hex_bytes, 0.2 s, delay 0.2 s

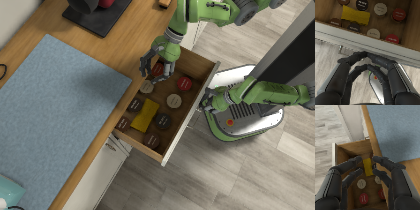R -12 777 354, -42 77 -49, -76 0 65, 24, tips 18 -20 146, 18 20 146, -18 20 146, -18 -20 147. L 209 989 324, -42 90 11, 25 0 97, 0, tips 18 4 146, 18 -5 146, -18 -5 146, -18 5 146. Camera 1760, 1 95 31, 100 -1 0

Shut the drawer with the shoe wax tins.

800800800800800800CF280080080080080080080080080080080080096686E8BB8148D77ECFFF800800800800800800800800800800800800
